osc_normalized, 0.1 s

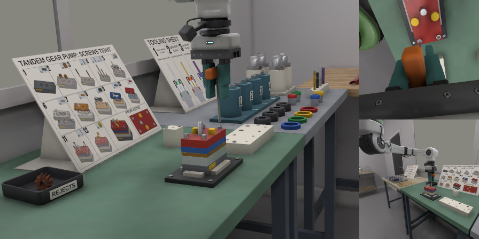R 623 -258 1010, 0 0 -100, 90 -44 0, 21. Base. Camera 612 724 1169, 10 -97 -21, -99 -8 -6

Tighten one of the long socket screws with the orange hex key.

[-0.006, -0.002, 0.000, 0.001, 0.000, 0.335, 1.00, 0.000, 0.000, 0.000]
